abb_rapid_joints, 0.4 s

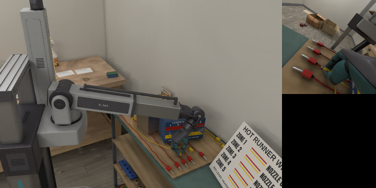R joints 6 80 213 -15 -111 165, 637 -126 884, 7 -11 -99, -98 -18 -5, 6, tips 16 38 121, 21 60 122, 7 58 122, -8 28 64, -17 31 56. Torso joints 704. Base. Camera 255 -1260 1884, 13 87 -48, 99 -14 1
MoveAbsJ [6.0,80.3,213.1,-15.2,-111.4,164.7], vmax, fine, tool0;
g_MoveTo 6.4;
Set_thumb [16.3,37.8,121.2];
Set_index [21.2,59.8,122.2];
Set_middle [6.9,58.5,121.7];
Set_ring [-7.9,28.4,64.2];
Set_little [-16.6,31.0,56.1];
Set_torso [703.6];
Set_base [0.0,0.0,0.0];

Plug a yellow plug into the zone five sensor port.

MoveAbsJ [6.2,80.3,214.0,-15.4,-111.3,164.4], vmax, fine, tool0;
g_MoveTo 0.0;
Set_thumb [21.9,76.8,95.0];
Set_index [19.8,35.7,112.2];
Set_middle [4.5,38.6,110.7];
Set_ring [-8.1,28.5,62.5];
Set_little [-16.0,31.0,56.9];
